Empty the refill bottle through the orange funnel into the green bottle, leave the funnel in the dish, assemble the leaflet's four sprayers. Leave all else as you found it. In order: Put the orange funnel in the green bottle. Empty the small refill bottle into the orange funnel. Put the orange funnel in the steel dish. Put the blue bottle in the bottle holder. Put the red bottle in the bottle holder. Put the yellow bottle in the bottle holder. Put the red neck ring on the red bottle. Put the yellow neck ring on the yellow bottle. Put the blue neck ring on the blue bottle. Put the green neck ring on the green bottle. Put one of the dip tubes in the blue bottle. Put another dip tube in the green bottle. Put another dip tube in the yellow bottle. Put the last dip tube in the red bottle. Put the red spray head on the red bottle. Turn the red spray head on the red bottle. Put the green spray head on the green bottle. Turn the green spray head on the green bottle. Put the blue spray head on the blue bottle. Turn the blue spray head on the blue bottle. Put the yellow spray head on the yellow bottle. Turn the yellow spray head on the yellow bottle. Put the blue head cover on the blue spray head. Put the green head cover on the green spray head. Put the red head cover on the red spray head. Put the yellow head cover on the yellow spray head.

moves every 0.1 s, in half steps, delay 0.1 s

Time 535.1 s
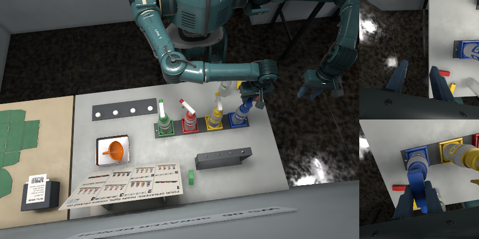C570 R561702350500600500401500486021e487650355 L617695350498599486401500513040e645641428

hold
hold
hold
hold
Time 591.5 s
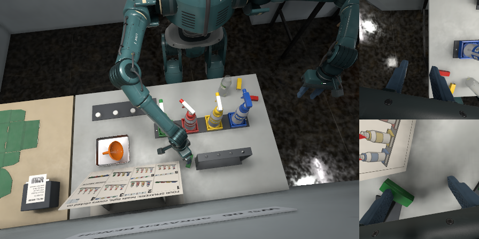C570 R493751303507599489443513581095e446650349 L617695350498599486401500513040e645642428

R502506512509500505489
R502504512
R502506514507498505490
R502506512
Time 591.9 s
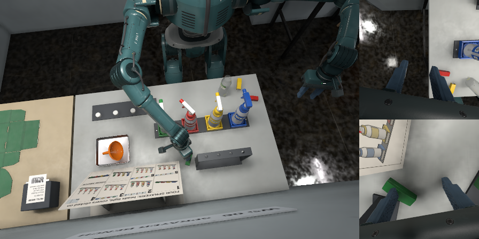C570 R493751304506600492443510582075e447650349 L617695350498599486401500513040e645642428

R502506512507500505490
R504504513507500505500
R504506513507500505489
R503506510
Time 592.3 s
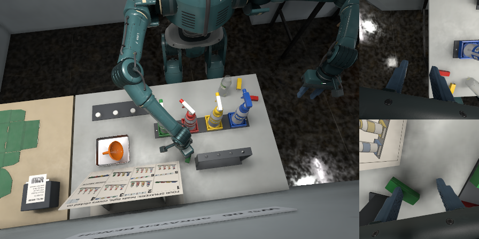C570 R494750306503600495443506582057e448650349 L617695350498599486401500513040e645642428

R502506512506500503489
R502506512506498503500
R503506510506498503490
R503506510506500503500
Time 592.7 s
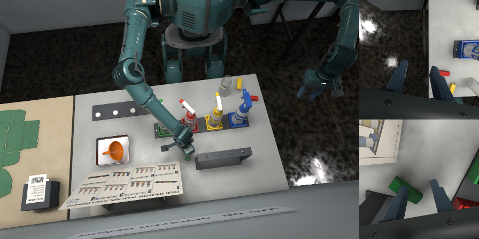C570 R495750308502600497443504582038e449649349 L617695350498599486401500513040e645642428

R502506512506500503500
R500504512506500503500
R500506514
R500506514
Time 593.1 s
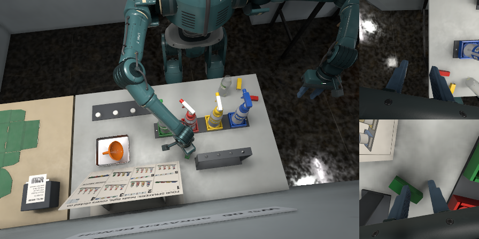C570 R495750309500600499443501582033e450649349 L617695350498599486401500513040e645642428

R498506512
R499504508
hold
hold
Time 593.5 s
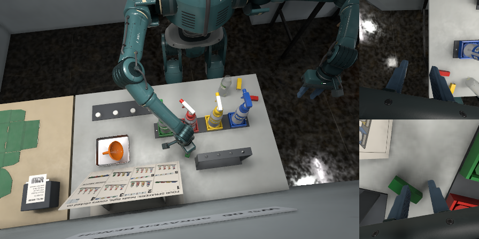C570 R495750311500600499443501582033e449649349 L617695350498599486401500513040e645642428

hold
hold
hold
hold
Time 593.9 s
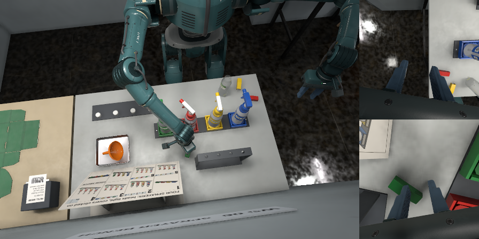C570 R495750311500600499443501582033e449649349 L617695350498599486401500513040e645642428

hold
hold
hold
hold
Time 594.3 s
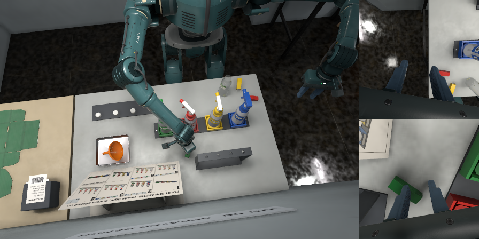C570 R495750311500600499443501582033e449649349 L617695350498599486401500513040e645642428

hold
hold
hold
hold
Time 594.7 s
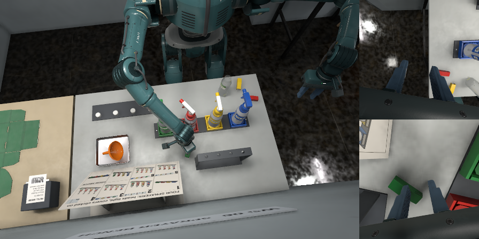C570 R495750311500600499443501582033e449649349 L617695350498599486401500513040e645642428

hold
hold
hold
hold
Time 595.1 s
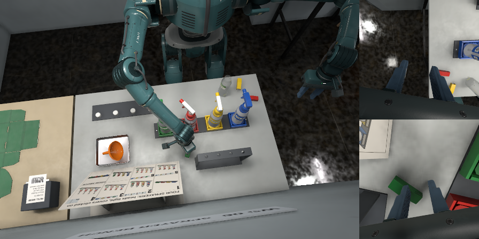C570 R495750311500600499443501582033e449649349 L617695350498599486401500513040e645642428

hold
hold
hold
hold
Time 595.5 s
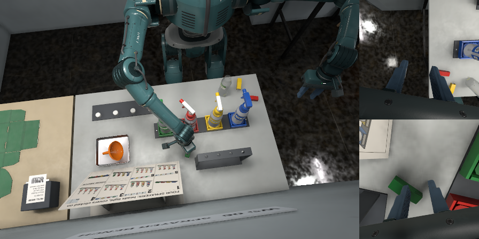C570 R495750311500600499443501582033e449649349 L617695350498599486401500513040e645642428

hold
hold
hold
hold
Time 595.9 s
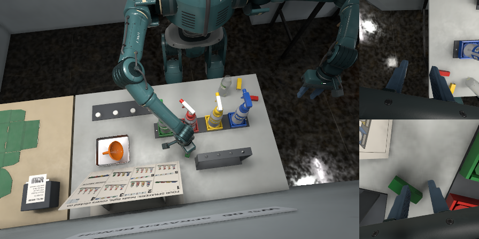C570 R495750311500600499443501582033e449649349 L617695350498599486401500513040e645642428

hold
hold
hold
hold
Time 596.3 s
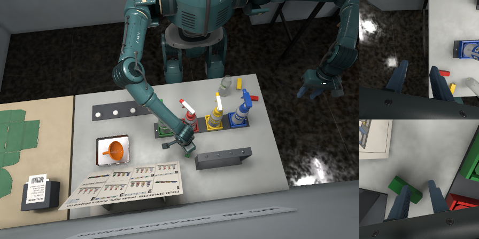C570 R495750311500600499443501582033e449649349 L617695350498599486401500513040e645642428

hold
hold
hold
hold
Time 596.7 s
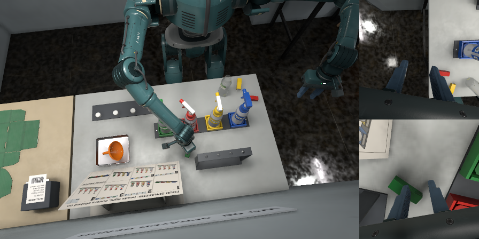C570 R495750311500600499443501582033e449649349 L617695350498599486401500513040e645642428

hold
hold
hold
hold
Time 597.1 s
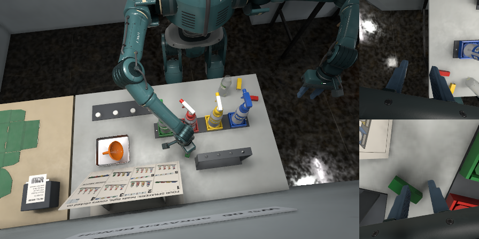C570 R495750311500600499443501582033e449649349 L617695350498599486401500513040e645642428

hold
hold
hold
hold
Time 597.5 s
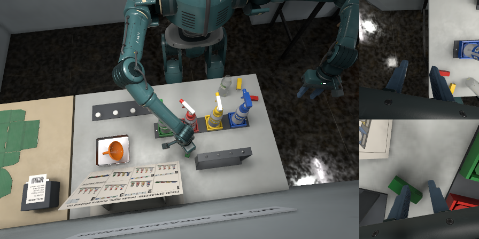C570 R495750311500600499443501582033e449649349 L617695350498599486401500513040e645642428

hold
hold
hold
hold
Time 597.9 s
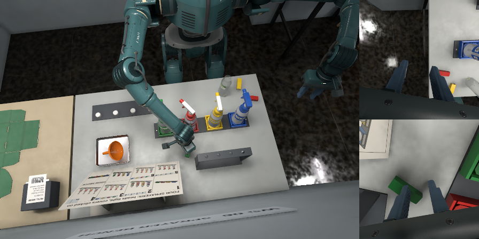C570 R495750311500600499443501582033e449649349 L617695350498599486401500513040e645642428

hold
hold
hold
hold
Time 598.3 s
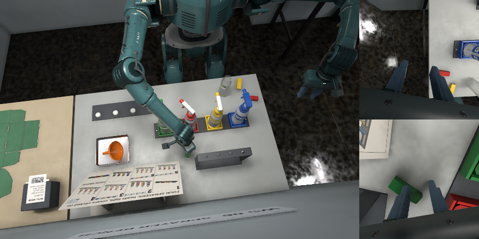C570 R495750311500600499443501582033e449649349 L617695350498599486401500513040e645642428

hold
hold
hold
hold
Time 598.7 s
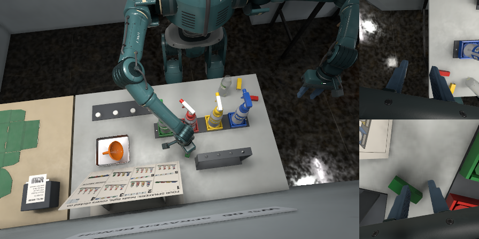C570 R495750311500600499443501582033e449649349 L617695350498599486401500513040e645642428

hold
hold
hold
hold
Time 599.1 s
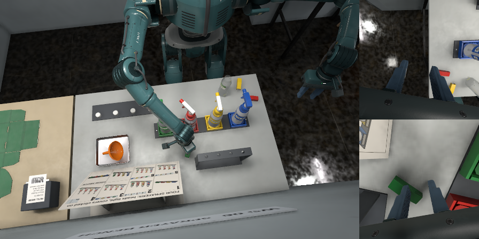C570 R495750311500600499443501582033e449649349 L617695350498599486401500513040e645642428

hold
hold
hold
hold
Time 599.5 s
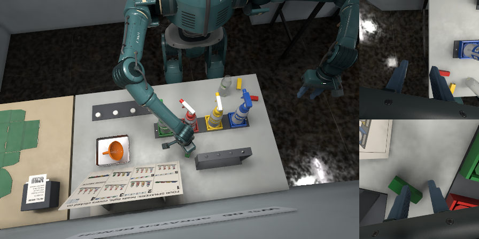C570 R495750311500600499443501582033e449649349 L617695350498599486401500513040e645642428

hold
hold
hold
hold
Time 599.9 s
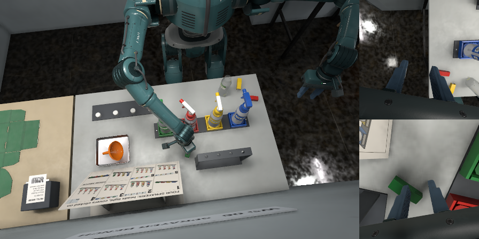C570 R495750311500600499443501582033e449649349 L617695350498599486401500513040e645642428

hold
hold
hold
hold
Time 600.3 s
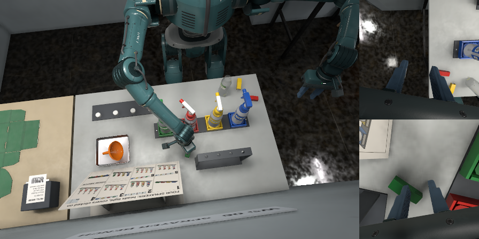C570 R495750311500600499443501582033e449649349 L617695350498599486401500513040e645642428

hold
hold
hold
R500500502
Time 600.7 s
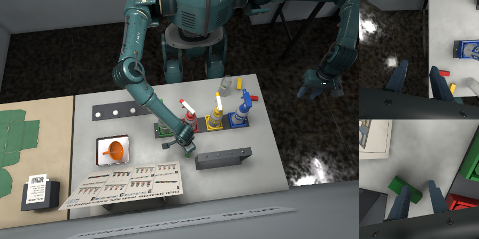C570 R495750311500600499443501582033e449649349 L617695350498599486401500513040e645642428

R500496502e494502501
R502488500500496500500
R504482497500490500505e490504501
R507486495500480500500
